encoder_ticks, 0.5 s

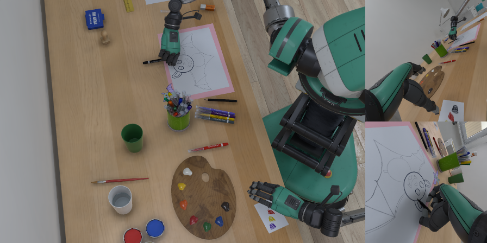R joints 95 141 -99 101 143 -56 -116, 230 -624 4, 27 -26 -93, 70 71 0, 10, tips 17 29 106, 18 65 107, 6 43 74, -10 40 66, -21 39 60. L joints 66 24 -32 93 97 -74 -47, 556 -18 110, 0 -50 -87, 0 87 -50, 96, tips 15 12 123, 21 -106 124, 4 -106 125, -13 -107 122, -28 -104 102. Torso joints 97. Camera 1096 22 1496, -39 -26 -88, -55 84 0
3133,3650,921,3201,3672,1413,728,10,17,29,106,18,65,107,6,43,74,-10,40,66,-21,39,60,2801,2323,1680,3111,3149,1207,1516,96,15,12,123,21,-106,124,4,-106,125,-13,-107,122,-28,-104,102,97

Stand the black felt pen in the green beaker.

3139,3652,909,3202,3670,1417,721,10,17,29,106,18,65,107,6,43,74,-10,40,66,-21,39,60,2800,2323,1680,3111,3149,1207,1515,96,15,12,123,21,-106,124,4,-106,125,-13,-107,122,-28,-104,102,97
